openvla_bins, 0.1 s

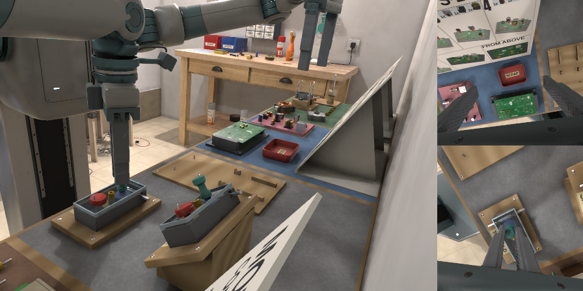R -173 49 544, -8 92 38, 41 38 -83, 18. L 235 -204 761, -8 92 38, -57 27 -78, 128. Camera 342, 8 -92 -38

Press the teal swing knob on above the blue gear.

128 128 128 128 128 128 18 128 128 128 128 128 128 255
